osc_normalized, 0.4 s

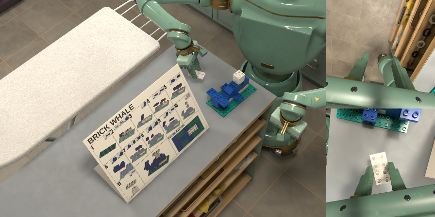R 401 -233 916, 0 31 -95, 100 5 1, 31. L 553 165 915, -1 1 -100, -29 -96 0, 48. Base. Camera 1314 176 2179, -46 -30 -83, -43 90 -8

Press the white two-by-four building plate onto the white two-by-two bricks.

[-0.257, 0.395, 0.292, -0.006, 0.003, 0.789, 0.62, 0.000, 0.000, 0.000, 0.000, 0.000, 0.000, 0.12, 0.000, 0.000, 0.000]
